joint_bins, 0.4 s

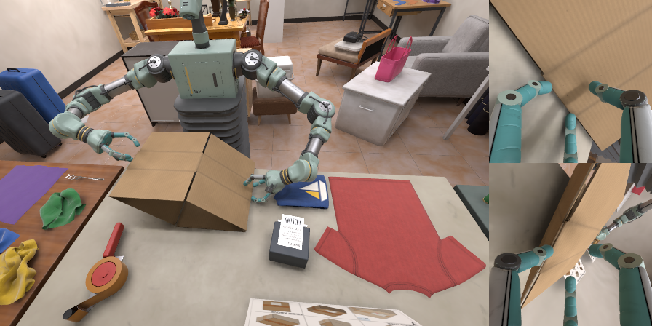R joints 54 68 -48 101 -75 83 92, 451 -244 1015, 4 85 -53, 3 53 85, 62, tips 0 -38 146, 34 20 146, -34 20 146. L joints 50 57 -68 83 -70 75 -113, 466 224 829, -4 -84 -54, -2 -54 84, 64, tips 0 40 147, 34 -20 146, -35 -20 147. Torso joints 352. Base. Camera 1032 293 1561, -70 -11 -71, -9 99 -7

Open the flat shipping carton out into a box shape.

130 123 132 132 134 123 138 114 128 126 129 128 128 128 128 128 128 128 128 128 128 128 128 128 110 128 128 128 129 128 128 128 127 128 128 128 128 128
